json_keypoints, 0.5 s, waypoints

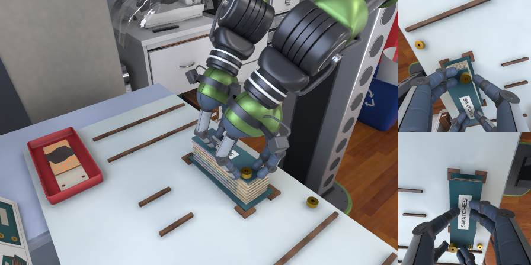R 462 117 94, 0 0 -100, -98 -18 0, 15, tips 0 -17 144, 12 16 146, -12 16 146. L 479 223 96, -1 0 -100, 92 -38 -1, 27, tips 0 23 146, 12 -21 146, -12 -21 146. Base. Camera 749 465 446, -46 -66 -60, -81 59 -3
{"right": {"points": [461.3, 116.3, 214.2, 479.3, 119.8, 94.2, 444.3, 113.5, 94.1], "thumb": [0.0, -16.7, 144.3], "index": [11.5, 15.9, 145.6], "middle": [-11.5, 16.0, 145.8]}, "left": {"points": [479.9, 222.6, 216.1, 500.6, 213.7, 95.9, 457.3, 231.6, 96.2], "thumb": [0.0, 22.8, 145.6], "index": [11.5, -21.5, 146.3], "middle": [-11.5, -21.0, 146.1]}, "base": [0.0, 0.0, 0.000]}

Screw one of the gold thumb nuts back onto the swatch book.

{"right": {"points": [460.9, 115.9, 211.1, 479.9, 119.4, 91.2, 442.7, 112.6, 91.1], "thumb": [0.0, -17.3, 144.4], "index": [11.5, 17.1, 146.2], "middle": [-11.5, 16.9, 146.3]}, "left": {"points": [480.4, 221.4, 216.1, 500.2, 215.2, 96.1, 460.2, 227.9, 96.1], "thumb": [0.0, 18.8, 145.6], "index": [11.5, -17.5, 146.3], "middle": [-11.5, -18.0, 146.1]}, "base": [0.1, -0.1, 0.000]}
